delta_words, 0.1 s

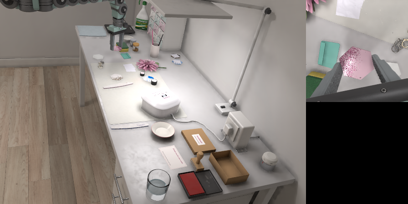R -126 770 1713, 0 100 0, -63 0 -78, 65. Base. Camera 851, 8 56 83, 99 -14 0

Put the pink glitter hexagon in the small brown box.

R right 27 up 9 near 46 ccw 12 tipleft 1 close 6 B500500500
